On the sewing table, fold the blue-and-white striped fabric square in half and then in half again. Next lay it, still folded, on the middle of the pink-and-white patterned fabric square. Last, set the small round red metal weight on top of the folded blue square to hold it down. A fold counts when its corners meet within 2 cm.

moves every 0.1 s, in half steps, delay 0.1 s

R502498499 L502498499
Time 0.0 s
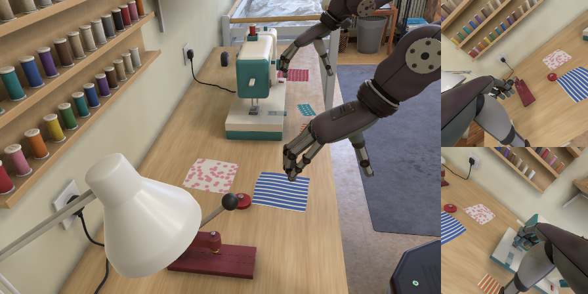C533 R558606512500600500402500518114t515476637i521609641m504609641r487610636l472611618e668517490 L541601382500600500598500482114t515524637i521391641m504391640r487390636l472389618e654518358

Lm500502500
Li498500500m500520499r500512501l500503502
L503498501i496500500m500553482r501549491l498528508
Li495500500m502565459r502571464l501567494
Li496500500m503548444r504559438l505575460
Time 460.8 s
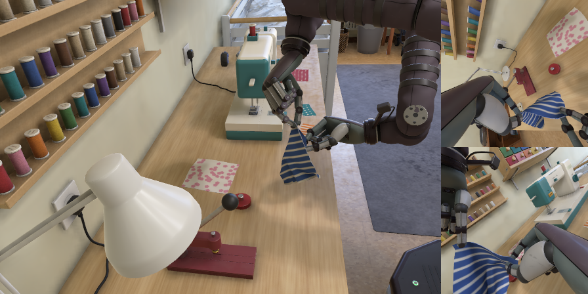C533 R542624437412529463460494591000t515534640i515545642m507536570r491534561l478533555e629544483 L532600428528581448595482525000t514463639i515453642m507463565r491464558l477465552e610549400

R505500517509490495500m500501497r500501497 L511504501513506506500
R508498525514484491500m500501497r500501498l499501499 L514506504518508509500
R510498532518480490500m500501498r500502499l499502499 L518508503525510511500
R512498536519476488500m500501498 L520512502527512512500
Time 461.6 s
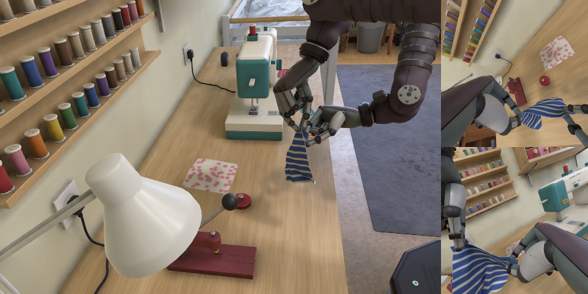C533 R545625447426547452438483577000t515534640i515545642m507538565r491537558l477536552e640534494 L537605430512594469599490508000t514463640i515453642m507463565r491464558l477465552e617537381

R510494539521474487500 L522520503530514514500
R510494537521474487500 L524520503530516514500
R510492537521474487500 L525522505530516514500
R511490534523472486500 L524524503531514513500
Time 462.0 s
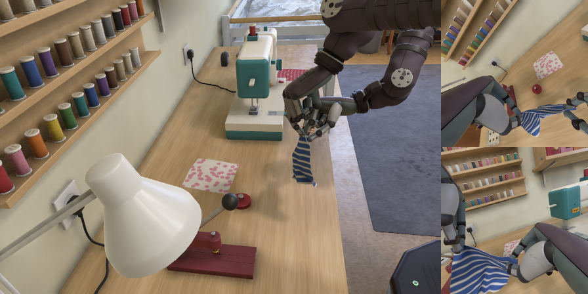C533 R547625454439559448426479564000t514534640i515545642m507538565r491537558l477536552e647530500 L540609431502599486600498498000t514463640i515454642m507463565r491464558l477465552e623533370

R511490534523472486500 L523524505531514511500
R509492535523474486500 L523526505531514511500
R508492531521474487500 L523526507530514514500
R507490529521474487500 L523526507530514514500
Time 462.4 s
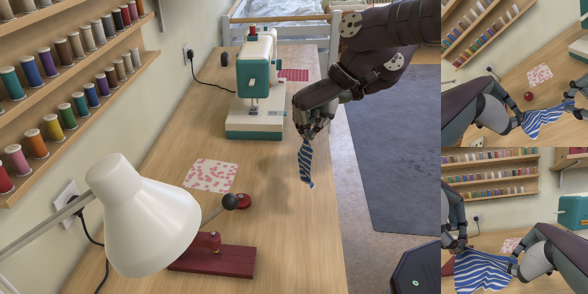C533 R550624459452571448415478548000t514534640i515545642m507538565r491537558l477536552e654526503 L543614434494600504599506490000t514464640i515454642m507463565r491464558l477465552e629530362

R509490527521474487500 L524526509530514514500
R509490527521474487500 L522526510529514512500
R508492525521474487500 L523526512524512509500
R507494523520476489500 L521522514
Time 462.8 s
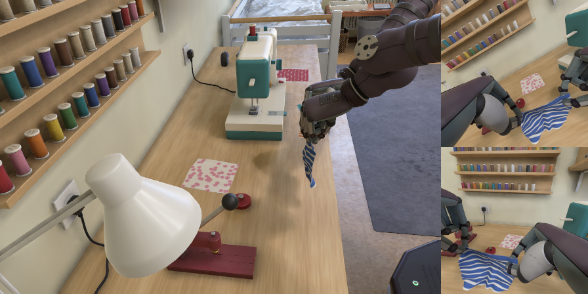C533 R551624464466581451407480531000t514535640i515545642m507538565r491537558l477536552e658524503 L546618436488597521597516483000t514464640i515454642m507463565r491464558l477465552e633529358

R506494519518480490500 L517518513
R507496515514484491500 L512514513
R505496509511488494500 L509510508
R504498505
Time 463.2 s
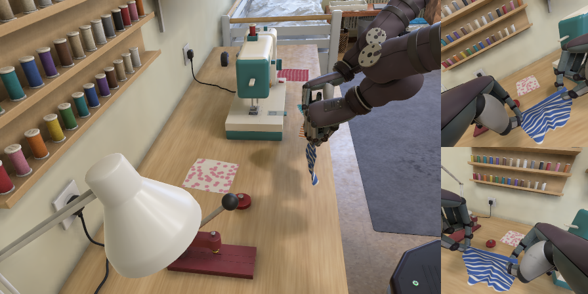C533 R553624467476587456403483519000t514535640i515545642m507538565r491537558l477536552e660523501 L548621439487596524597517482000t514464640i515454642m507463565r491464558l477465552e633529359

R503498503502498499500
hold
hold
hold
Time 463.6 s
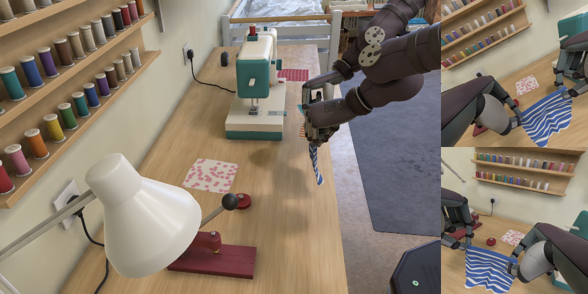C533 R553624468477587457403483518000t514535640i515545642m507538565r491537558l477536552e660522501 L549621439487596524597517482000t514464640i515454642m507463565r491464558l477465552e632529360

hold
hold
hold
hold
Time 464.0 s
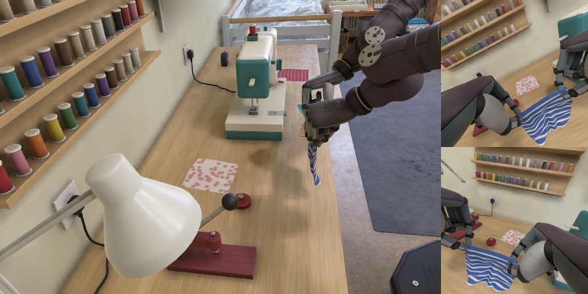C533 R553624468477587457403483518000t514535640i515545642m507538565r491537558l477536552e660522501 L549621439487596524597517482000t514464640i515454642m507463565r491464558l477465552e632529360

hold
hold
hold
hold
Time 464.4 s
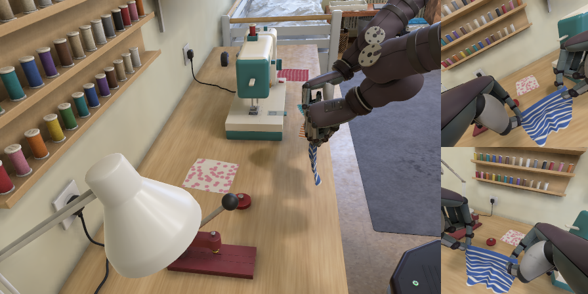C533 R553624468477587457403483518000t514535640i515545642m507538565r491537558l477536552e660522501 L549621439487596524597517482000t514464640i515454642m507463565r491464558l477465552e632529360

hold
hold
R487502492 L486502494
R469506487 L467506489
R443512491499500498500 L443512493499500498500
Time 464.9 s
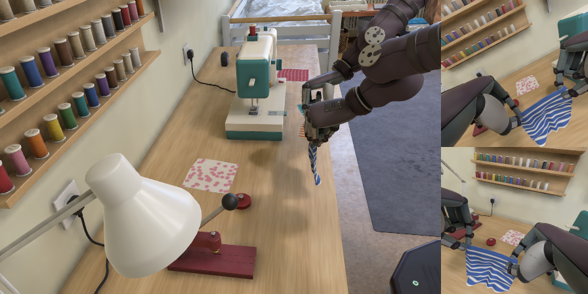C533 R552624467476587457403483518000t514535640i515545642m507538565r491537558l477536552e658523500 L547622438487596524597517483000t514464640i515454642m507463565r491464558l477465552e631530359

R425518503499500496500 L426518505499500496500
R418524514500500494500 L416522514501500496500
R419526517 L419526515501500496500
R437524512499500498500 L435524513
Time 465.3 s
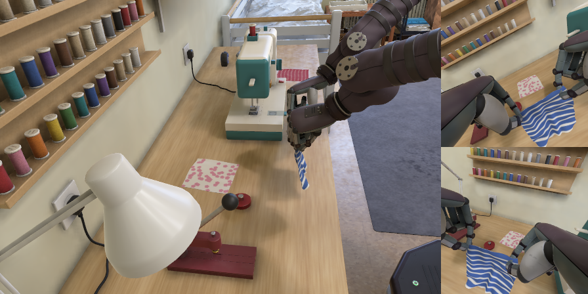C533 R539628467479588456403486518000t514535640i515545642m507538565r491537558l477536552e646529496 L534625439490597523597515482000t514464640i515454642m507463565r491464558l477465552e620539359

R457522510 L456522508
R482518504 L482518504
R501514502 L502516499
R522516497 L522514497
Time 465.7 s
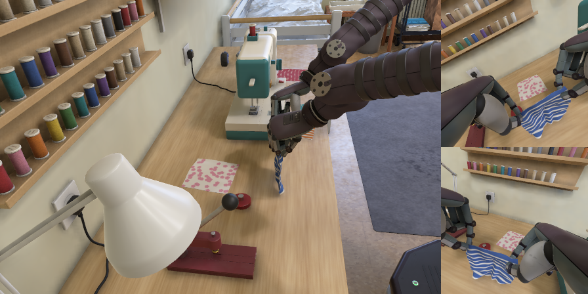C533 R531632469480587456402486518000t514535640i515545642m507538565r491537558l477536552e641534497 L527629440491597523597514482000t514464640i515454642m507463565r491464558l477465552e615544361

R538518494 L538518494
R548524491501500502500 L550524492499500503500
R553532489501500504500 L554530491499500504500
R558540490501500504500 L558540490499500504500e524466528
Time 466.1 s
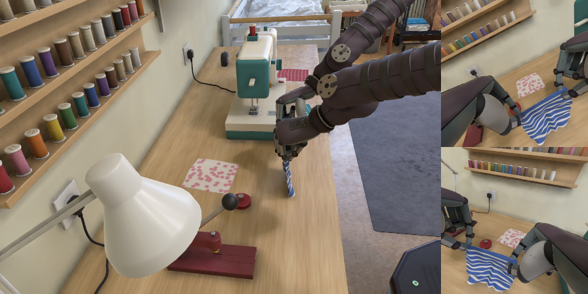C533 R537635467479587456403486518000t514535640i515545642m507538565r491537558l477536552e643533500 L533633439490597523597515482000t514464640i515454642m507463565r491464558l477465552e619540362

R561546489500500506500 L561546489500500506500e520472529
R566550489501500508500 L565552487500500506500
R568552489501500508500 L567554487501500508500
R565550487502500508500 L563550488502500508500
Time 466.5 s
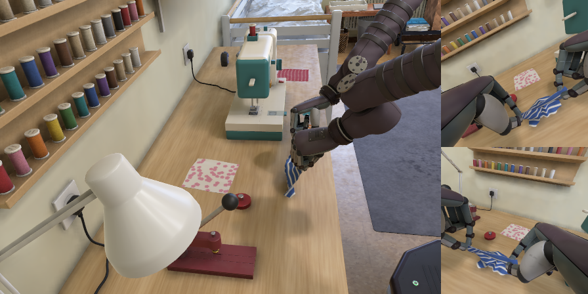C533 R548644466475587457403482518000t514535640i515545642m507538565r491537558l477536552e645535508 L543642437486596523597518482000t514464640i515454642m507463565r491464558l477465552e622536365

R559546487502500506500e495522535 L558544490502498508500
R549538489e493520530 L548534493502498506500
R537528492499500503500e494516521 L537526497
R524516496 L522516497
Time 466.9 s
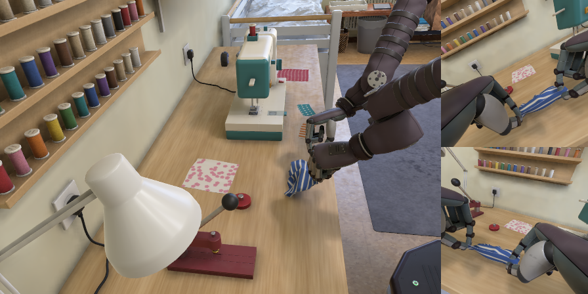C533 R557652464473586458404478518000t514535640i515545642m507538565r491537558l477536552e644538513 L553649436482595525596522483000t514464640i515454642m507463565r491464558l477465552e620538362

R512506498
hold
hold
hold
R492484502501500496500 L494484502499500496500
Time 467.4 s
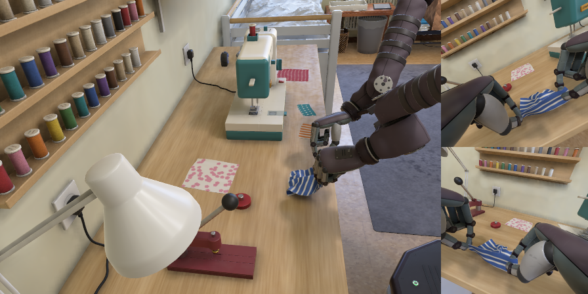C533 R559653464472586457404478518000t514535640i515545642m507538565r491537558l477536552e644538513 L555651435482595524596522483000t514464640i515454642m507463565r491464558l477465552e620538362

R484468503499500492500 L486468502498500492500
R476448504499498490500 L478448503496500489500
R475438506498500488500 L474438504498502486500
R478428505498500486500 L477426505498502486500e530472503
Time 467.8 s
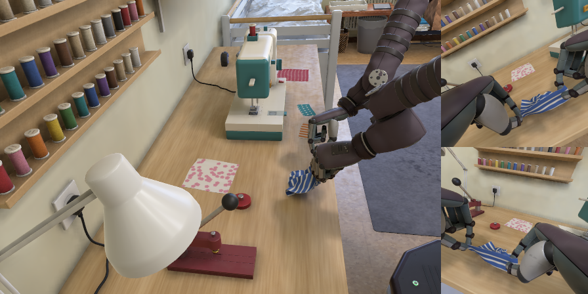C533 R556648464476587457403483518000t514535640i515545642m507538565r491537558l477536552e647534509 L552646435487597523597517483000t514464640i515454642m507463565r491464558l477465552e624533365

R488420502497500484500 L485418505500500487500e527484479
R503416497497500484500 L503416501500500485500e527490460
R527418493497500484500 L526418496499500484500
R553430489497500484500 L554432491499502484500
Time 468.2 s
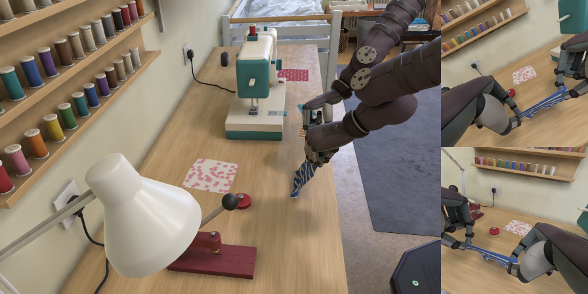C533 R555635464484588455402492518000t514535640i515545642m507538565r491537558l477536552e655524498 L551632436495598522598509483000t514464640i515454642m507463565r491464558l477465552e630530360

R579452485498500486500 L580454487498502486500
R591478483499500490500 L592480485498502488500
R590504486 L590504486
R574526489 L574524487
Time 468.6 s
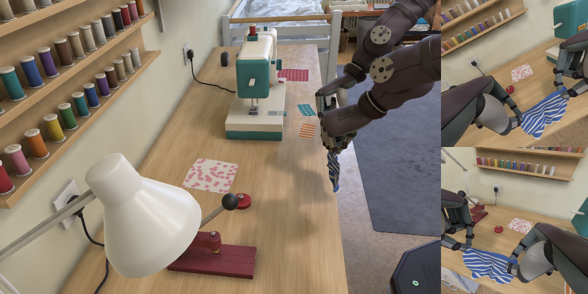C533 R568627462490588454402499518000t514535640i515545642m507538565r491537558l477536552e667517493 L564625434502598521598501482000t514464640i515454642m507463565r491464558l477465552e640525356

R552546492499498498500 L552544492
R530556495 L530556495499500498500
R514558498499500496500 L515560500499500496500
R506548498499500496500 L506548500499500496500
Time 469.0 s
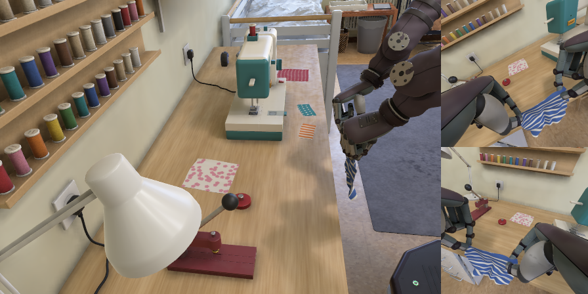C533 R577635460492588454402500518000t514535640i515545642m507538565r491537558l477536552e664520499 L572633432504598521598500482000t514464640i515454642m507463565r491464558l477465552e640525358

R504528499 L504528499
hold
hold
hold
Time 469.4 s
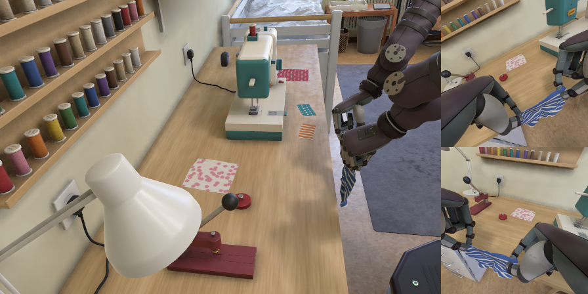C533 R577640460493588453402502518000t514535640i515545642m507538565r491537558l477536552e662521500 L573638432505598520598498482000t514464640i515454642m507463565r491464558l477465552e637526359

hold
hold
hold
R501500502
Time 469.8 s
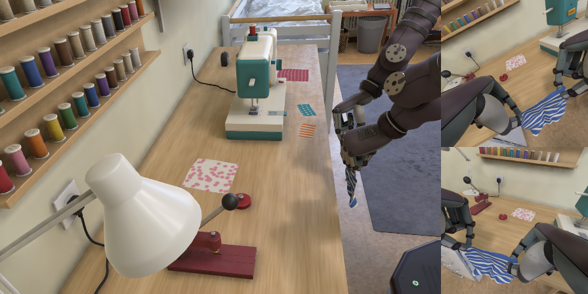C533 R577640460493588453402502518000t514535640i515545642m507538565r491537558l477536552e662521500 L573638432505598520598498482000t514464640i515454642m507463565r491464558l477465552e637526359

hold
hold
hold
hold
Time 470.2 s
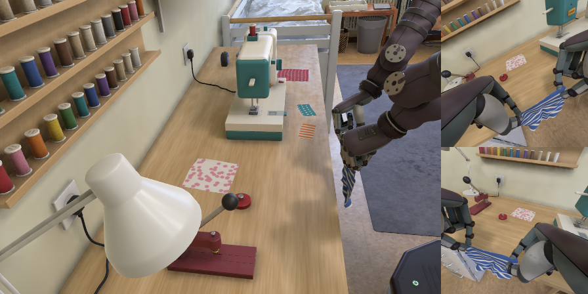C533 R577640460493588453402502518000t514535640i515545642m507538565r491537558l477536552e661521501 L573638432505598520598498482000t514464640i515454642m507463565r491464558l477465552e637526359

hold
hold
hold
hold
